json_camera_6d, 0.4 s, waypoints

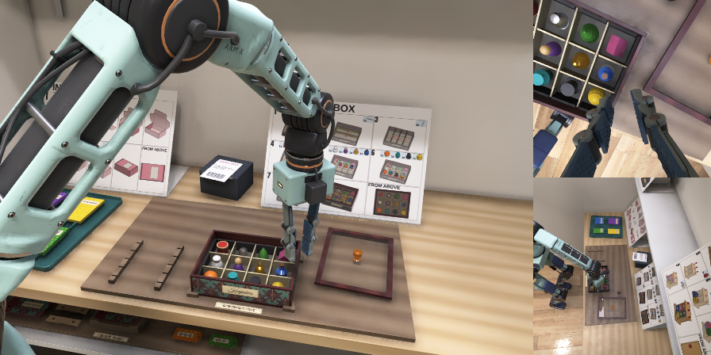R 63 135 816, -1 88 48, 88 -21 42, 27. Base. Camera 626, 2 -88 -48
{"arm": {"position": [0.063, 0.135, 0.816], "rotation": [-0.468, -0.433, 0.771, 0.884, -0.214, 0.416], "gripper": 0.027}, "base": [0.000, 0.000, 0.000]}

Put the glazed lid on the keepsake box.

{"arm": {"position": [0.201, 0.121, 0.891], "rotation": [-0.175, -0.473, 0.863, 0.984, -0.068, 0.162], "gripper": 0.033}, "base": [0.000, 0.000, 0.000]}
